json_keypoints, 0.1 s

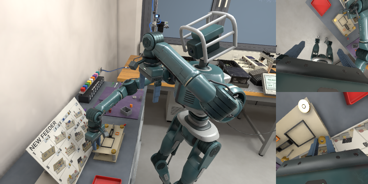R 603 -64 85, 0 0 -100, 77 63 0, 24. L 403 105 476, 0 0 -100, 0 -100 0, 110. Base. Camera 721 656 824, -39 -79 -48, -91 41 5
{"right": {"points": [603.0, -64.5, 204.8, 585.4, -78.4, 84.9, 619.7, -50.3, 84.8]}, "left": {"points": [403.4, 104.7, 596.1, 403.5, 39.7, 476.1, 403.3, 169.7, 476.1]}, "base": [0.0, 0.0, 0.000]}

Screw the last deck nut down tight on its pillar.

{"right": {"points": [602.9, -64.8, 204.8, 583.8, -68.7, 84.8, 621.2, -59.9, 84.8]}, "left": {"points": [403.2, 104.7, 595.9, 403.4, 39.7, 475.9, 403.2, 169.7, 475.9]}, "base": [0.0, 0.1, 0.000]}
